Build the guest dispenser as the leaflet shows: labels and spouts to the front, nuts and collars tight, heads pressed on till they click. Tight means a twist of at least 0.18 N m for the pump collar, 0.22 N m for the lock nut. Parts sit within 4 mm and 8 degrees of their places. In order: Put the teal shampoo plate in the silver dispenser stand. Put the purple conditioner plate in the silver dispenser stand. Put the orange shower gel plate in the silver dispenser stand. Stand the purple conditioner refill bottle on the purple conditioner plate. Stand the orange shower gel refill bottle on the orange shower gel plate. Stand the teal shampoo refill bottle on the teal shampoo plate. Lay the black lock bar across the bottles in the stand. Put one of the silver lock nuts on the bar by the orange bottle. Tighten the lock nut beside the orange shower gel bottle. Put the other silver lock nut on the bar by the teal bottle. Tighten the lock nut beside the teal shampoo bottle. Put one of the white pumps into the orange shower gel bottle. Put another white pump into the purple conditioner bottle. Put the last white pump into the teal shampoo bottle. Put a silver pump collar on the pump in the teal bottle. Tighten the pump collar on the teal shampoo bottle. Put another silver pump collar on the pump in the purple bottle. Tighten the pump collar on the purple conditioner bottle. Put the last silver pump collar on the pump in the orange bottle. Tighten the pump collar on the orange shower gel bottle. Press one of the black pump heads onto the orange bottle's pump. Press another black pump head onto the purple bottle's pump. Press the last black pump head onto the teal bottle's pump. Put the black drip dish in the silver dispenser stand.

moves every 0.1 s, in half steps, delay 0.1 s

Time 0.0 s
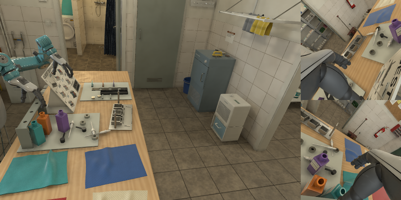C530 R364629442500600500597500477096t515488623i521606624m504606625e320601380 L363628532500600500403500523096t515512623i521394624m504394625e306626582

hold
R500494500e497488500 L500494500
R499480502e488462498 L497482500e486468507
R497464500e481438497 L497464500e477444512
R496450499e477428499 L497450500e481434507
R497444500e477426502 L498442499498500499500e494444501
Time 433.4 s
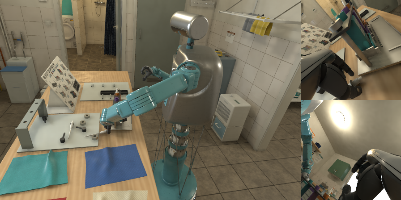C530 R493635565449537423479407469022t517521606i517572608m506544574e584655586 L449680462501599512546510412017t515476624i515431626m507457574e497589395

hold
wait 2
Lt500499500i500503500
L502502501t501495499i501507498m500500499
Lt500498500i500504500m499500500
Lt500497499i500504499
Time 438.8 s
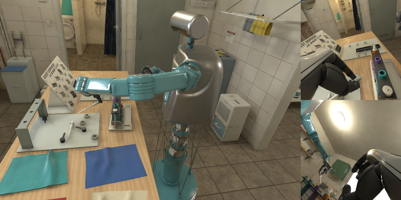C530 R493635565449537423479407469022t517521606i517572608m506544574e584654586 L440630466536588532552509415000t515464624i516444626m507455563e495575398

L502454523517498467500
L504458527517498467500
L508464530518498466500
L510468535518498466500e485502521
L513478537517498467500
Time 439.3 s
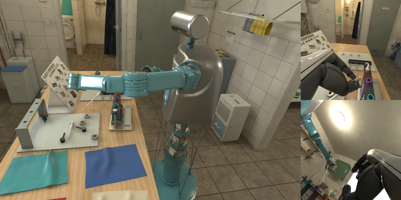C530 R493635565449537423479407469022t517521606i517572608m506544574e584654586 L442617473559567545555506417000t515464624i516444626m507455563e490576404

L514486543517498467500
L516492547517498467500
L517498551517498467500
L520502554517498467500
L522506552518498466500
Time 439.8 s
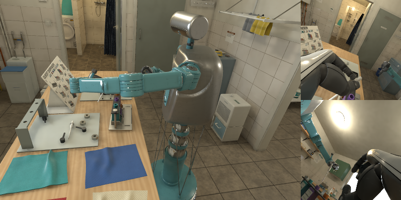C530 R493635565449537423479407469022t517521606i517572608m506544574e584655586 L446613485575539554558502419000t515464624i516444626m507455563e486579409

L523506550518498466500
L523506550517498467500
L521504546514498470500
L518504541513498475500
L514502530511498481500
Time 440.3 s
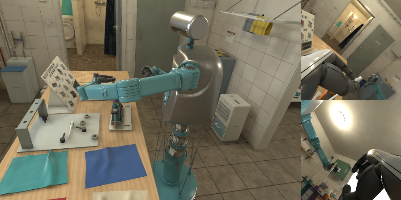C530 R493635565449537423479407469022t517521606i517572608m506544574e584655586 L452613498581506559559497419000t515464624i516444626m507455563e483588413

L510502519506498487500
L506500508504500493500
hold
Lt501486495i503517493
hold
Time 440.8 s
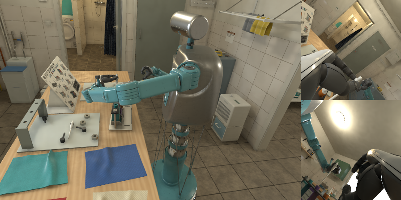C530 R493635565449537423479407469022t517521606i517572608m506544574e584655586 L455612503580494559559495419000t515464624i516444626m507455563e483591414

hold
L500506500
L499512502
L499514502
L499516502501500498500
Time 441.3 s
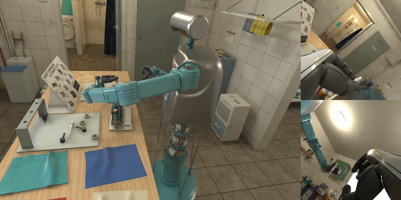C530 R493635565449537423479407469022t517521606i517572608m506544574e584655586 L455614503580494559559495419000t515465624i516444626m507455563e483592415

L500520500
L500526500
L501532498
L504536498
L501536498
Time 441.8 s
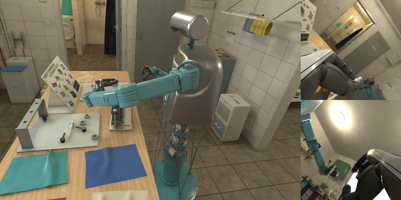C530 R493635565449537423479407469022t517521606i517572608m506544574e584655586 L455620503580493559559496419000t515465624i516444626m507455563e483595416

L499538502
L499538502
L500540500
L500540500
L497538500
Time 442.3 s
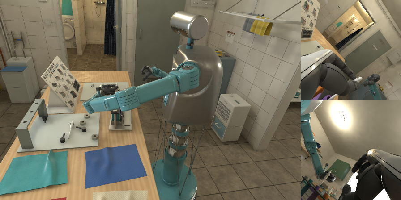C530 R493635565449537423479407469022t517521606i517572608m506544574e584655586 L455630503580493559559496419000t515465624i516445625m507455563e482601420

L499534502
L500526503
L502516501
Li502513495
Lt502489496
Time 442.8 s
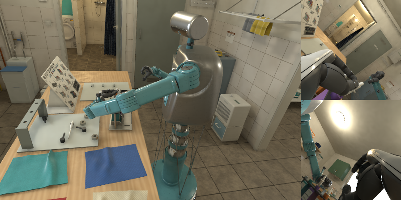C530 R493635565449537423479407469022t517521606i517572608m506544574e584655586 L454637503580493559559496419000t515460623i517451623m507455563e482606423

Lt500503502i499496502m500501511
Lt500500502i500499502
Lt500502502i499497502
L491494498i499497500
L480488499t500499500
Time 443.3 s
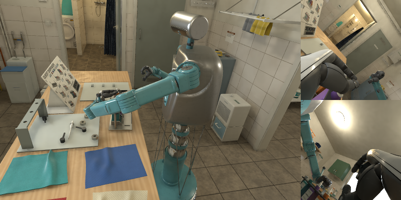C530 R493635565449537423479407469022t517521606i517572608m506544574e584655586 L454638503580493559559496419000t515462625i517447626m507457573e482606423

L460480501t500504500i499493500
L442474504500498500500t500498500i500498500
L444476505496490507500t500504500i499492500
L455488504494478516500t500499500i499496500
L461500504493470520500t500504499i499493499e503478471
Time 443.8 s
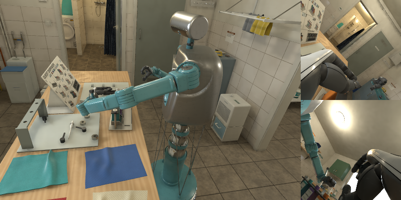C530 R493635565449537423479407469022t517521606i517572608m506544574e584655586 L444633504579496561561496421000t515463625i516447626m506456574e480605431

L462508505493468520500t500500499i500498500e505484473
L461512506493468520500t500505500i499495500e506490474
L462514505493468520500t500509500i499491500
L462512502490470521500t500511500i499490499
L464510499486470520500i500492500
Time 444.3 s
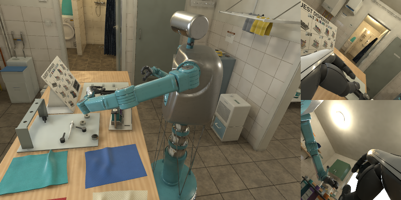C530 R493635565449537423479407469022t517521606i517572608m506544574e584655586 L433635506558513580581505441005t515468624i515438626m507456574e481602424

L464510499485470518500i500496500
L464512499483470517500
L461514496483470517500
L460512495483470517500
L460514492482472516500
